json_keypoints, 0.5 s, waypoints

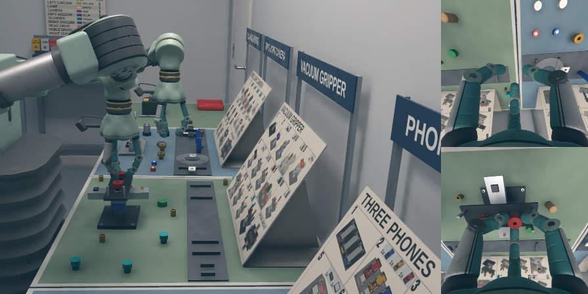R 355 65 112, 0 0 -100, 53 85 0, 23, tips 0 -19 148, 17 11 147, -16 9 147. L 467 325 149, 0 0 -100, -44 90 0, 35, tips 0 25 147, 23 -13 146, -22 -13 146. Base. Camera 504 -1087 523, 8 96 -28, 100 -7 4
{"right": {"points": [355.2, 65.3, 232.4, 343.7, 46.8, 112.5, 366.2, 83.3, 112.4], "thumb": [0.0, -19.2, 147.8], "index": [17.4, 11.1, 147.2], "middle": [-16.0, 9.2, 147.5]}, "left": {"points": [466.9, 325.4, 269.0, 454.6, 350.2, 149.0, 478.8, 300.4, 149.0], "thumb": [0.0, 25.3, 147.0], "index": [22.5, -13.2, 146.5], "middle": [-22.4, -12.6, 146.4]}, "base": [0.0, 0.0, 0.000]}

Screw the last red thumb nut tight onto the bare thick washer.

{"right": {"points": [356.2, 65.5, 231.4, 343.1, 62.3, 111.5, 368.0, 68.5, 111.3], "thumb": [0.0, -10.0, 143.5], "index": [5.1, 3.8, 141.8], "middle": [-6.3, 3.9, 142.4]}, "left": {"points": [467.3, 325.3, 268.9, 454.9, 350.3, 148.9, 479.3, 299.9, 148.9], "thumb": [0.0, 25.5, 147.0], "index": [22.8, -13.4, 146.6], "middle": [-22.7, -12.6, 146.5]}, "base": [0.2, 0.0, 0.000]}
